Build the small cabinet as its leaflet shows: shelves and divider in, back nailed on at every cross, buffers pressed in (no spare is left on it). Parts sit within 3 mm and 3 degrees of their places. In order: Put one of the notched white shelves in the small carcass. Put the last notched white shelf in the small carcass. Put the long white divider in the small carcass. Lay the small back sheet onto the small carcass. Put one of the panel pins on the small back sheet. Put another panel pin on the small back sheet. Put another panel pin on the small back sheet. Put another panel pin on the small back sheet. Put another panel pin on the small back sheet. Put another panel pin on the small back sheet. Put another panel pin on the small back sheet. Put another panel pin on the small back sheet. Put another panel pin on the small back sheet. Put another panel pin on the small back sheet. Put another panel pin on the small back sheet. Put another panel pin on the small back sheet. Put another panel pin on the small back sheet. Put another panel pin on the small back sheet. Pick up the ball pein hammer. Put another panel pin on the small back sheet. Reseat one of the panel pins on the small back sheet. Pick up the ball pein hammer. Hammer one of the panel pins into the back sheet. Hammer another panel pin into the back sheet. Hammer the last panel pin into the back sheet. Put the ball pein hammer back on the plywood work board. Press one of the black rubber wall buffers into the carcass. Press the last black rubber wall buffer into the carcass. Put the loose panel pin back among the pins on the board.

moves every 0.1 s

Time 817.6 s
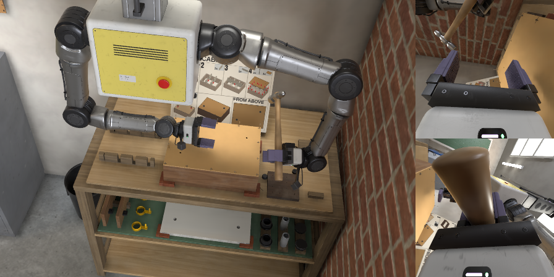C547 R562781503403480485525423442030e614711519 L521798536599501484499600499094e394792554

hold
R500498499502500501500
hold
hold
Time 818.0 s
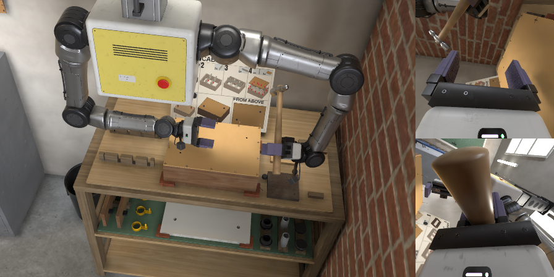C547 R561778504404476485528425440030e615710520 L520798535599501483499600499094e394792554

R501528495491498492500
R504574487474495481500
R503608482463496473500
R500618482461498470500
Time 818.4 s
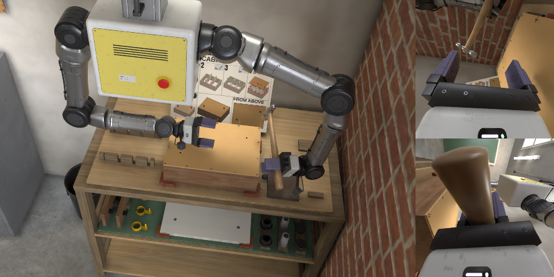C547 R563803500401491486513405472030e608726508 L520798535599501483499600499094e394792554

R501587484473500477500
R506498484506500499500
R510416488527499518500
R505381513535502527500
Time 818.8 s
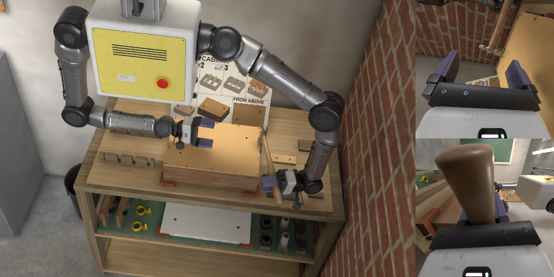C547 R563809493401496485508404473031e606730505 L520798535599501483499600499094e394792554

R494385540537505527500
R490425538525505519500
R494468517
hold
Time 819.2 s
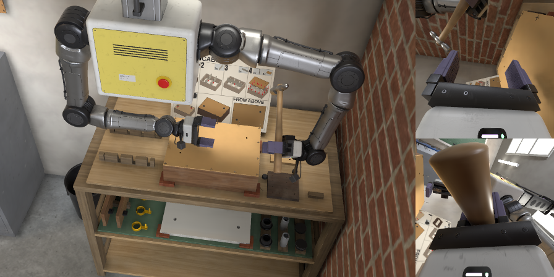C547 R562778505404476486528423442030e615709521 L520798536599501484499600500094e394792554

R500498499502500501500
hold
hold
R502546492485496487500
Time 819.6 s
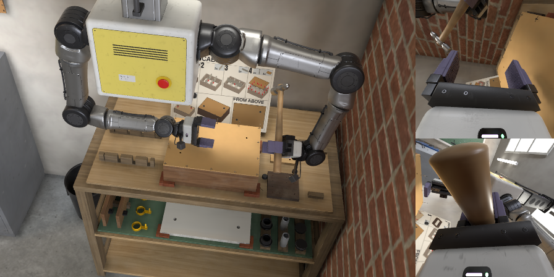C547 R562777505404475486529423443030e615709521 L520798535599501484499600499094e394792554

R503594484468494476500
R501619480458496470500
R499617480461499470500
R505556482485500485500
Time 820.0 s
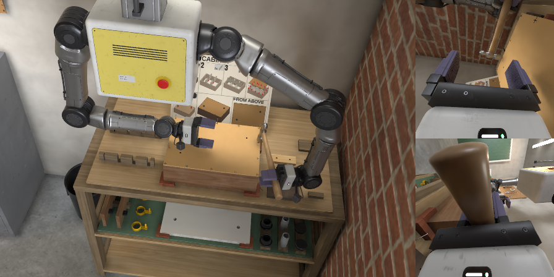C547 R563819498401501486500400493033e603737505 L520798535599501483499600499094e394792554

R511464481517500507500
R511398497534501522500
R502381530540504528500
R493400550535505524500
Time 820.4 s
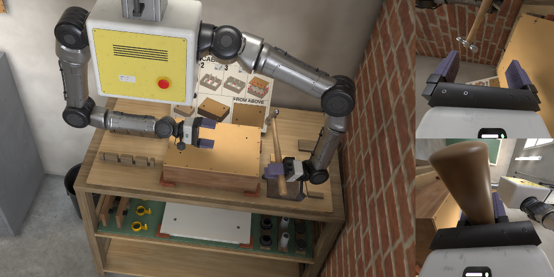C547 R565792498402486486519411458030e612718512 L521798535599500483499600499094e394792554

R492443535520504515500
R497480511
hold
hold
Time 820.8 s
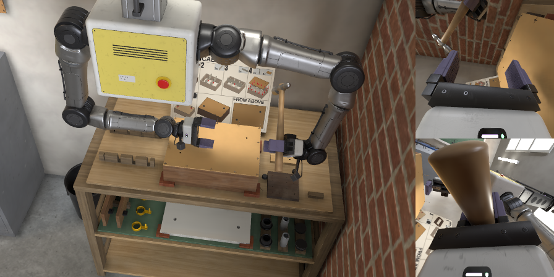C547 R563777506404475487528422444030e615709522 L520798535599501483499600499094e394792554

R501547490486496488500
R501595478468493476500
R498619472458495471500
R498616478462498470500
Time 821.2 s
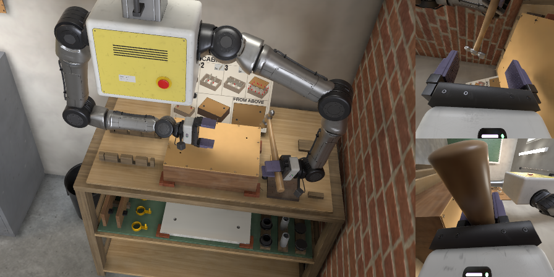C547 R563807499401493486510402483030e607729506 L520798535599501483499600499094e394792554

R503563482483500483500
R509473480513500504500
R511405488531500521500
R505383521537503526500
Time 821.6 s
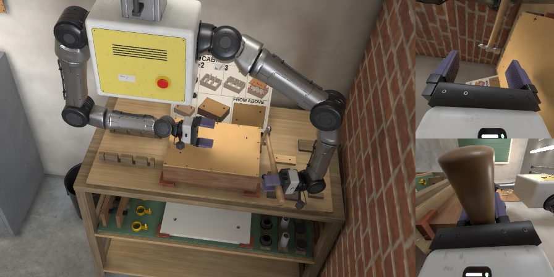C547 R565806492401494485509403476030e606728505 L520798535599501483499600499094e394792554

R494392550537506525500
R491432543523504517500
R496472517509502508500
hold
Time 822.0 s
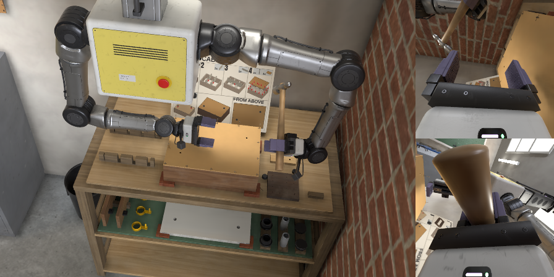C547 R564777507404476485528421445030e615708522 L521798536599501484499600500094e394792554

hold
R498547490486496488500e491529473
R496594479468493476500
R493621472457495470500
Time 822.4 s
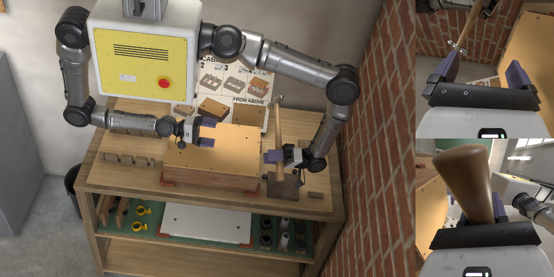C547 R564788504403482486522411459030e611720512 L521798536599501484499600500094e394792554

R496619474461498469500
R504552479487500485500
R511458478516500507500
R511396493533500522500
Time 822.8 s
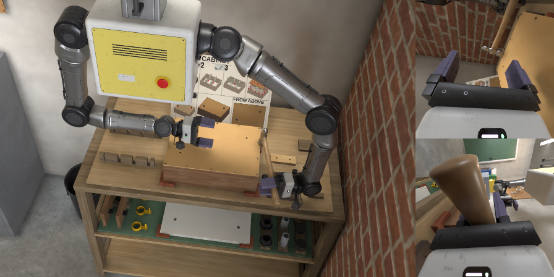C547 R562820494401502486499400492033e604733504 L520798536599501484499600500094e394792554

R501384528538503526500
R490400552535505524500
R490441539520504515500
R496477513
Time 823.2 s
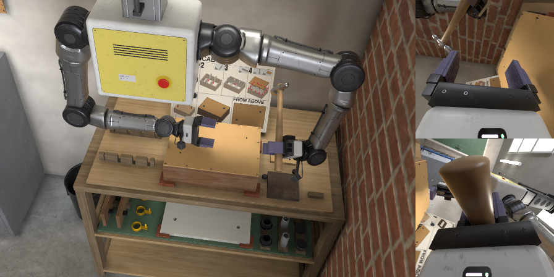C547 R562777506404477485527421445030e615707523 L520798536599501484499600500094e394792554

hold
R500499499502500501500
hold
hold
